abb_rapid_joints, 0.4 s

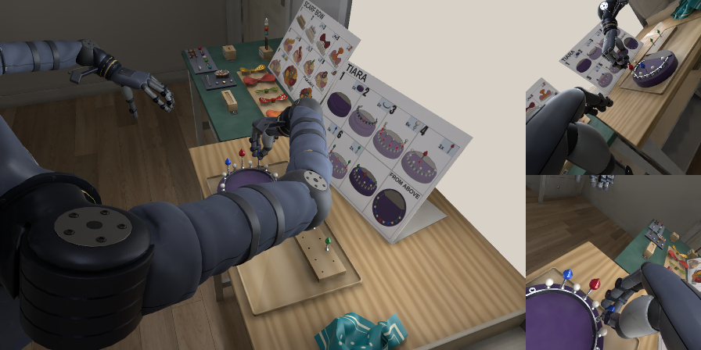R joints 67 9 -72 46 101 -56 -47, 637 43 100, -10 16 -98, 32 94 12, 0, tips 16 39 124, 24 53 125, 6 56 125, -10 42 59, -21 41 53. L joints 58 69 -72 75 142 -57 -86, 547 365 145, 15 -31 -94, -41 84 -35, 96, tips 15 12 123, 21 -106 124, 4 -106 125, -13 -107 122, -28 -104 102. Torso joints 771. Base. Camera 7 -477 738, 59 47 -66, 63 -78 1
T_ROB_R: MoveAbsJ [67.2,8.6,-71.7,46.5,100.7,-55.9,-46.9], vmax, fine, tool0;
T_ROB_R: g_MoveTo 0.4;
T_ROB_R: Set_thumb [16.2,39.2,123.9];
T_ROB_R: Set_index [24.4,53.4,125.3];
T_ROB_R: Set_middle [5.9,55.7,125.0];
T_ROB_R: Set_ring [-10.1,41.5,58.5];
T_ROB_R: Set_little [-21.5,41.1,52.8];
T_ROB_L: MoveAbsJ [58.2,69.1,-71.8,74.8,142.2,-57.0,-85.6], vmax, fine, tool0;
T_ROB_L: g_MoveTo 96.0;
T_ROB_L: Set_thumb [15.0,12.0,123.1];
T_ROB_L: Set_index [21.1,-105.7,124.2];
T_ROB_L: Set_middle [4.0,-106.2,125.3];
T_ROB_L: Set_ring [-12.6,-106.9,121.5];
T_ROB_L: Set_little [-28.2,-104.4,102.2];
Set_torso [770.7];
Set_base [0.0,0.0,0.0];

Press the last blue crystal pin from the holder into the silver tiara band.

T_ROB_R: MoveAbsJ [69.5,10.0,-76.5,53.2,93.3,-52.9,-38.6], vmax, fine, tool0;
T_ROB_R: g_MoveTo 15.4;
T_ROB_R: Set_thumb [15.1,30.9,123.9];
T_ROB_R: Set_index [24.3,62.7,125.2];
T_ROB_R: Set_middle [5.9,63.9,125.1];
T_ROB_R: Set_ring [-10.1,41.5,61.3];
T_ROB_R: Set_little [-21.5,41.1,55.6];
T_ROB_L: MoveAbsJ [58.3,69.0,-71.8,74.8,142.2,-57.0,-85.5], vmax, fine, tool0;
T_ROB_L: Set_thumb [15.0,11.9,123.1];
